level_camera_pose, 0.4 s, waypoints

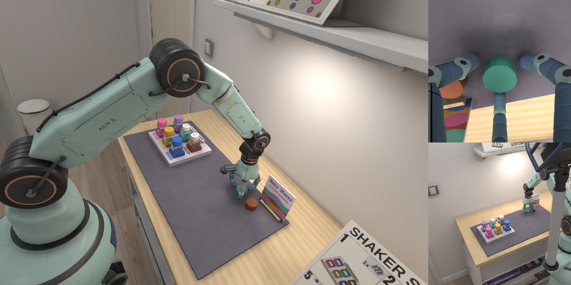R 174 656 592, 0 100 0, 24 0 97, 58, tips 0 -37 147, 32 18 147, -32 19 146. Base. Camera 685, 6 60 80, 99 -10 0
R544664398500600500524500597058t500500500i500500500m500500500 B500500500

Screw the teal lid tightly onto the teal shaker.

R544664398500600500524500597040t500511500i492496500m507496500
